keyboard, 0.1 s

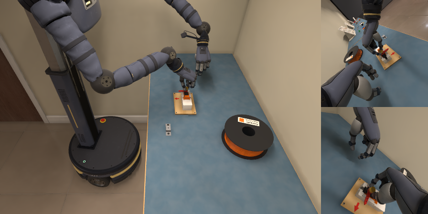R 141 643 815, 0 100 0, 100 0 4, 0, tips 5 37 124, 24 56 125, 6 45 70, -10 41 63, -22 40 57. L 211 627 938, 0 100 0, 2 0 100, 26, tips 15 -27 125, 24 -67 126, 7 -68 125, -10 -40 66, -22 -39 59. Base. Camera 729, 1 69 72, 100 -1 0

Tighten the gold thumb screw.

R> thumb 1 0 -1
